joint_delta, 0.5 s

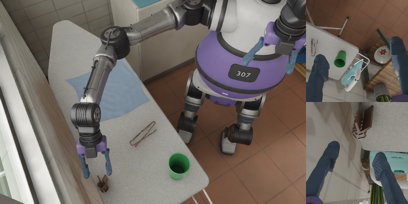R joints 82 50 -75 59 90 -63 -16, 702 -436 1003, 52 21 -83, -38 93 0, 56. L joints 146 6 -105 76 -35 98 -114, 377 -10 1295, 0 0 -100, 0 100 0, 100. Torso joints 236. Camera 891 -199 1829, -51 -13 -85, -25 97 0

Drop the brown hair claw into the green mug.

R438441510416498563454500
